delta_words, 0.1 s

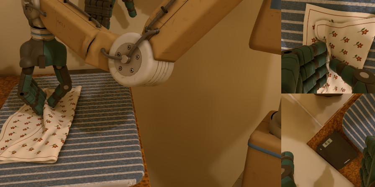R -93 249 1072, 0 100 0, -62 0 -78, 156, tips 0 -96 181, 43 93 184, 14 93 184, -14 93 184, -43 93 184. L -271 403 746, -11 99 -2, 97 11 21, 5, tips 0 16 180, 43 -14 183, 14 -14 183, -14 -14 183, -43 -14 183. Camera 515, -1 46 89, 100 1 0

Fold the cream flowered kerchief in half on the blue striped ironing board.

R right 0 L down 1 tipaway 0 close 5t500497501i500505500m500505500r500505500l500505500
